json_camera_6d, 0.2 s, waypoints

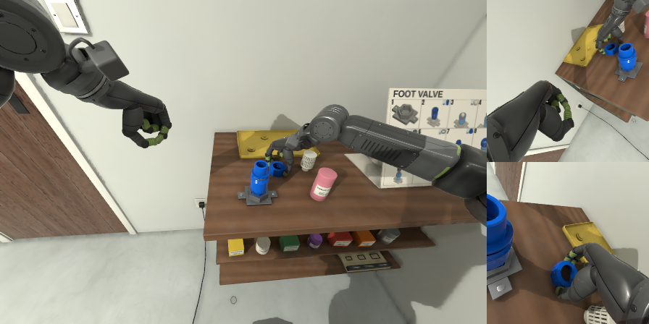R 118 18 554, -4 80 60, -61 -50 62, 53, tips 15 12 124, 24 80 126, 6 80 125, -10 40 66, -22 39 60. L -189 -38 355, -4 79 61, -38 55 -74, 0, tips 17 -40 106, 19 -51 107, 7 -44 67, -10 -42 59, -21 -41 54. Base. Head -8 22. Camera 1205, 3 -80 -61
{"right": {"position": [0.118, 0.018, 0.554], "rotation": [-0.795, 0.342, -0.501, -0.605, -0.498, 0.621], "gripper": 0.053, "thumb": [0.015, 0.012, 0.124], "index": [0.024, 0.080, 0.126], "middle": [0.006, 0.080, 0.125], "ring": [-0.010, 0.040, 0.066], "little": [-0.022, 0.039, 0.060]}, "left": {"position": [-0.189, -0.038, 0.355], "rotation": [0.924, 0.260, -0.282, -0.382, 0.549, -0.743], "gripper": 0.000, "thumb": [0.017, -0.040, 0.106], "index": [0.019, -0.051, 0.107], "middle": [0.007, -0.044, 0.067], "ring": [-0.010, -0.042, 0.059], "little": [-0.021, -0.041, 0.054]}, "base": [0.000, 0.000, 0.000], "head": [-0.132, 0.386]}

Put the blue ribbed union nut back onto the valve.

{"right": {"position": [0.118, 0.018, 0.554], "rotation": [-0.795, 0.342, -0.501, -0.605, -0.498, 0.621], "gripper": 0.038, "thumb": [0.016, 0.020, 0.124], "index": [0.024, 0.077, 0.126], "middle": [0.006, 0.077, 0.125], "ring": [-0.010, 0.040, 0.066], "little": [-0.021, 0.039, 0.059]}, "left": {"position": [-0.190, -0.038, 0.355], "rotation": [0.924, 0.259, -0.283, -0.382, 0.550, -0.743], "gripper": 0.000, "thumb": [0.017, -0.043, 0.104], "index": [0.019, -0.048, 0.106], "middle": [0.007, -0.044, 0.067], "ring": [-0.010, -0.041, 0.060], "little": [-0.021, -0.040, 0.054]}, "base": [0.000, 0.000, 0.000], "head": [-0.132, 0.386]}
